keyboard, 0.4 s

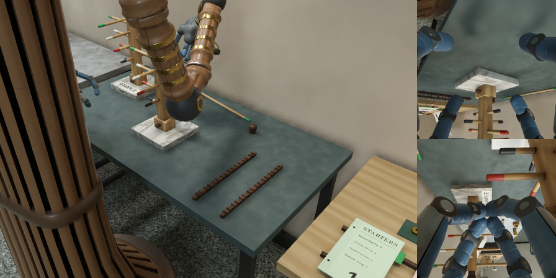R -91 590 1439, -40 85 35, -92 -39 -10, 7, tips 0 -13 176, 14 -3 177, -2 14 177, -14 3 177. L -513 776 1396, 54 84 -6, -51 39 77, 120, tips 0 70 179, 70 0 179, 0 -70 179, -69 0 179. Camera 1657, 0 56 83, 100 -1 0

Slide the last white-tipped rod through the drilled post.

R> a6 r1 s6 x7 L> x1
